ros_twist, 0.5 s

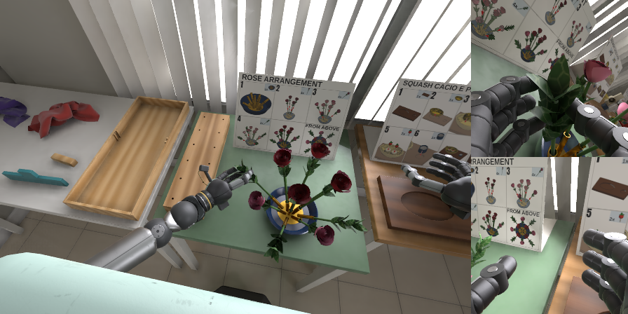R 539 -410 255, 85 36 -38, 38 -93 -2, 66, tips 0 -43 145, 23 41 146, 0 41 146, -23 41 146. L 516 56 124, 78 -61 -13, -34 -59 73, 27, tips 0 23 144, 23 -17 146, 0 -21 146, -23 -9 147. Base. Camera 125 12 739, 59 11 -80, 18 -98 0

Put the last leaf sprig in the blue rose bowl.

right_twist: {linear: {x: 0.000, y: 0.000, z: 0.000}, angular: {x: 0.00, y: 0.00, z: 0.00}}
right_gripper: {position: 0.067}
right_thumb: {thumb_x: 0.000, thumb_y: 0.000, thumb_z: 0.000}
right_index: {index_x: 0.000, index_y: 0.000, index_z: 0.000}
right_middle: {middle_x: 0.000, middle_y: 0.000, middle_z: 0.000}
right_ring: {ring_x: 0.000, ring_y: 0.000, ring_z: 0.000}
left_twist: {linear: {x: -0.005, y: -0.019, z: -0.016}, angular: {x: 0.00, y: 0.00, z: 0.00}}
left_gripper: {position: 0.012}
left_thumb: {thumb_x: 0.000, thumb_y: 0.000, thumb_z: 0.000}
left_index: {index_x: 0.000, index_y: 0.000, index_z: 0.000}
left_middle: {middle_x: 0.000, middle_y: 0.000, middle_z: 0.000}
left_ring: {ring_x: 0.000, ring_y: 0.000, ring_z: 0.000}
cmd_vel: {linear: {x: 0.000, y: 0.000}, angular: {z: 0.000}}
